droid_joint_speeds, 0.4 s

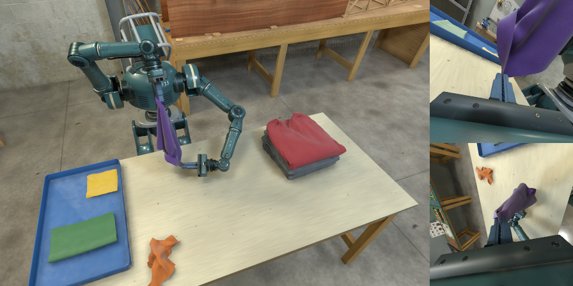R joints 156 12 -105 90 -54 83 152, 384 14 1302, 50 3 -87, -85 -18 -49, 2. L joints 60 40 -88 73 -12 71 -93, 438 69 908, -30 -95 -5, -90 26 35, 2. Torso joints 390. Base. Camera 1326 -28 1938, -68 20 -70, 29 96 0

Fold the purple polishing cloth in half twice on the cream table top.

[-0.13, 0.46, 0.06, 0.44, -0.16, -0.17, -0.51, 1.00, 0.12, 0.49, 0.05, 0.61, -0.09, -0.40, 0.13, 1.00, 0.000, 0.000, 0.000, 0.000]
